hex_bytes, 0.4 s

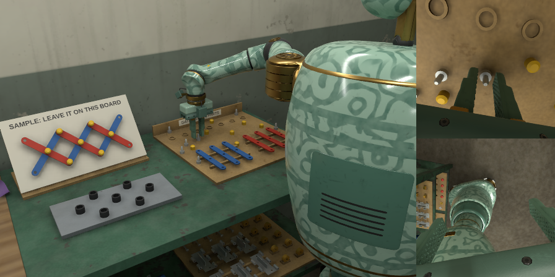R 705 296 908, 0 100 0, 82 0 -57, 110. L -55 593 1307, 0 100 0, 84 0 55, 22. Base. Camera 628, -1 42 91, 100 3 0

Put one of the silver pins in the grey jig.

8008008008008008000008017FC80C800800800D71800800800
